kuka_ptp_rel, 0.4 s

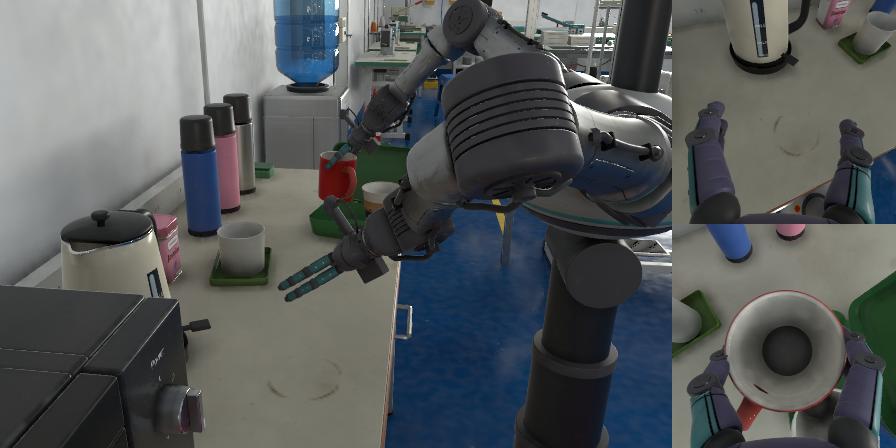R joints 138 45 -15 87 53 0 6, 404 -461 175, 62 -21 -75, -34 -94 -1, 72, tips 0 -42 96, 8 42 97, -8 42 97. L joints 123 49 35 137 13 44 14, 356 126 191, 72 -33 -61, -42 -91 0, 83, tips 0 50 96, 8 -49 97, -8 -49 97. Torso joints 430. Camera 237 783 515, 13 -92 -36, -99 -14 0

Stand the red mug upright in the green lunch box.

R: PTP_REL {A1 -14.01, A2 1.67, A3 0.77, A4 -15.63, A5 2.21, A6 -7.12, A7 4.24}
R: GRIP(57.3)
L: PTP_REL {A1 0.03, A2 0.11, A3 -0.06, A4 0.01, A5 -0.05, A6 -0.06, A7 -0.04}
